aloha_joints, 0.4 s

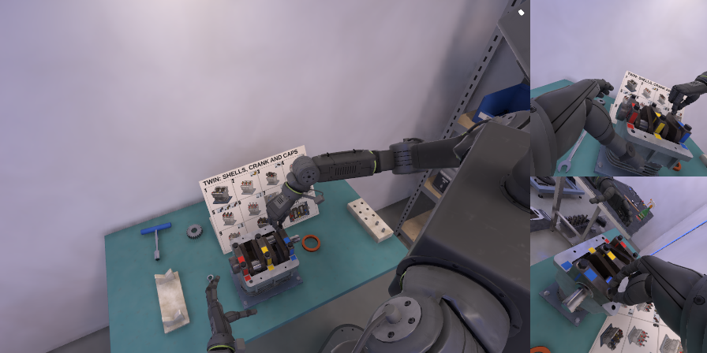R joints 35 30 -58 95 60 -57 -27, 464 -32 228, 0 0 -100, 30 96 0, 0, tips 5 33 105, 21 48 105, 5 38 59, -9 35 52, -18 34 47. L joints 37 63 -97 90 56 42 67, 416 206 227, 13 -92 -36, -98 -7 -20, 81, tips 12 25 95, 18 -104 95, 3 -104 96, -10 -104 93, -24 -101 75. Torso joints 936. Base. Camera 138 363 976, 48 -50 -72, -75 -66 -4
[0.639, 1.094, -1.700, 1.562, 0.981, 0.739, 1.161, 1.00, 0.012, 0.025, 0.095, 0.018, -0.104, 0.095, 0.003, -0.104, 0.096, -0.010, -0.104, 0.093, -0.024, -0.101, 0.075, 0.615, 0.520, -1.004, 1.655, 1.054, -1.003, -0.468, 0.00, 0.005, 0.033, 0.105, 0.021, 0.048, 0.105, 0.005, 0.038, 0.059, -0.009, 0.035, 0.052, -0.018, 0.034, 0.047, 0.936, 0.000, 0.000, 0.000]

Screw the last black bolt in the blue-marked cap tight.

[0.639, 1.094, -1.700, 1.562, 0.981, 0.739, 1.161, 1.00, 0.013, 0.026, 0.094, 0.018, -0.104, 0.095, 0.004, -0.105, 0.096, -0.010, -0.105, 0.093, -0.024, -0.100, 0.076, 0.615, 0.520, -1.003, 1.654, 1.054, -1.003, -0.469, 0.00, 0.015, 0.039, 0.102, 0.016, 0.040, 0.102, 0.005, 0.037, 0.058, -0.009, 0.035, 0.052, -0.018, 0.034, 0.047, 0.936, 0.000, 0.000, 0.000]
